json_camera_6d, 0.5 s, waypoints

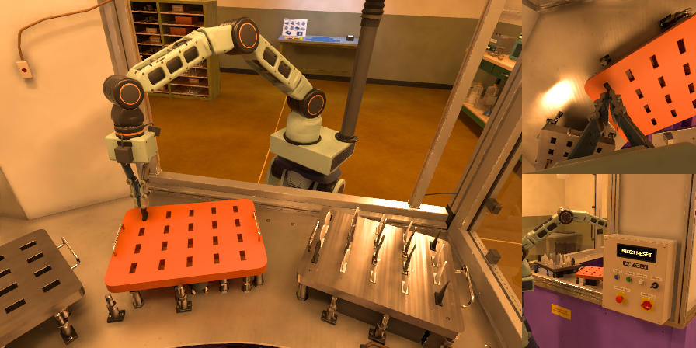R -316 69 766, -5 89 45, 99 9 -7, 4. Base. Camera 637, 3 -84 -54
{"arm": {"position": [-0.316, 0.069, 0.766], "rotation": [0.099, -0.441, 0.892, 0.994, 0.085, -0.068], "gripper": 0.004}, "base": [0.000, 0.000, 0.000]}

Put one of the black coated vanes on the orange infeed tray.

{"arm": {"position": [-0.316, 0.070, 0.767], "rotation": [0.098, -0.439, 0.893, 0.994, 0.082, -0.069], "gripper": 0.030}, "base": [0.000, 0.000, 0.000]}
